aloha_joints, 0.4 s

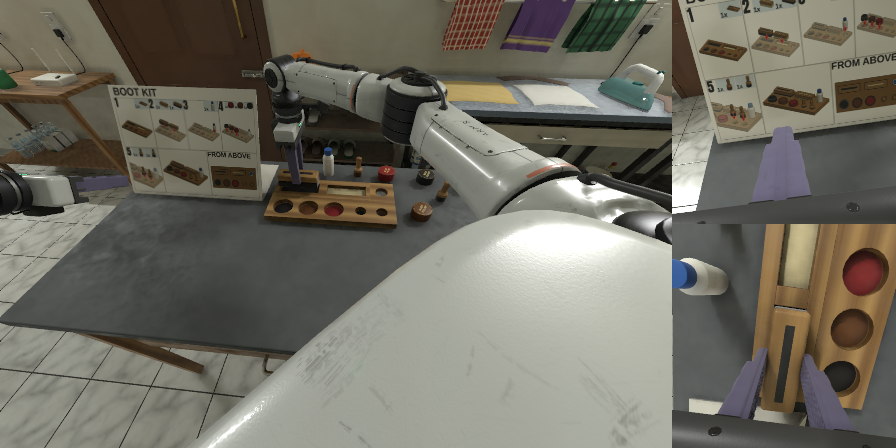R joints 89 29 -90 43 90 -90 149, 627 -319 870, 0 0 -100, -70 71 0, 39. L joints 74 20 -60 50 88 -45 -30, 769 65 953, 59 -60 -54, -71 -70 0, 0. Torso joints 309. Base. Head -40 49. Camera 130 -50 1276, 51 -42 -75, -64 -77 0
[1.289, 0.345, -1.054, 0.881, 1.534, -0.785, -0.515, 0.00, 1.559, 0.500, -1.564, 0.744, 1.563, -1.565, 2.609, 0.31, 0.309, 0.000, 0.000, 0.000, -0.698, 0.849]

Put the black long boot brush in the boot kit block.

[1.289, 0.345, -1.054, 0.882, 1.534, -0.785, -0.515, 0.00, 1.544, 0.502, -1.562, 0.748, 1.558, -1.552, 2.611, 0.00, 0.309, 0.000, 0.000, 0.000, -0.697, 0.850]
